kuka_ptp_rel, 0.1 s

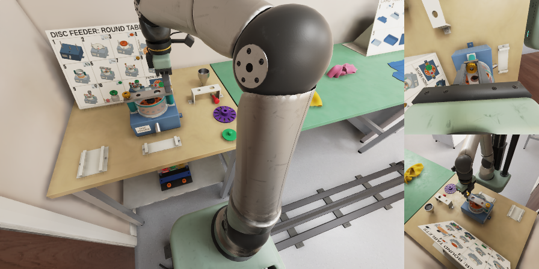R joints 14 12 32 89 -6 82 115, 494 107 156, 0 0 -100, -99 11 0, 24. Torso joints 331. Base. Camera 5 128 485, 59 -18 -79, -29 -96 0

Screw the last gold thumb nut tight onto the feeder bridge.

PTP_REL {A1 -1.11, A2 -0.11, A3 -1.40, A4 0.00, A5 0.39, A6 -0.08, A7 9.54}
GRIP(0.4)
